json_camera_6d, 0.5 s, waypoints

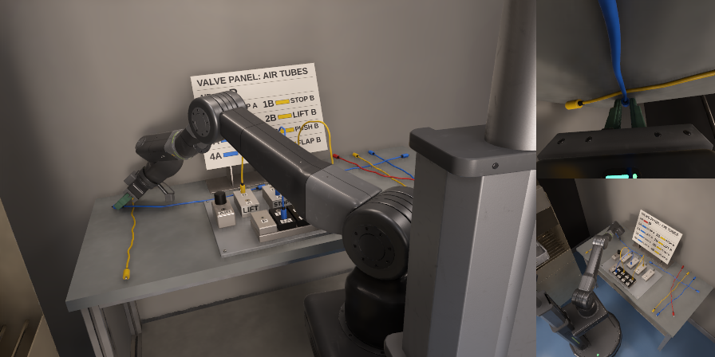R -464 79 1223, -75 59 31, -7 39 -92, 14. Base. Camera 523, -7 -92 -38
{"arm": {"position": [-0.464, 0.079, 1.223], "rotation": [0.662, 0.707, 0.249, -0.069, 0.388, -0.919], "gripper": 0.014}, "base": [0.000, 0.000, 0.000]}

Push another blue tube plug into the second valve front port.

{"arm": {"position": [-0.465, 0.072, 1.217], "rotation": [0.662, 0.707, 0.248, -0.069, 0.387, -0.919], "gripper": 0.000}, "base": [0.000, 0.000, 0.000]}
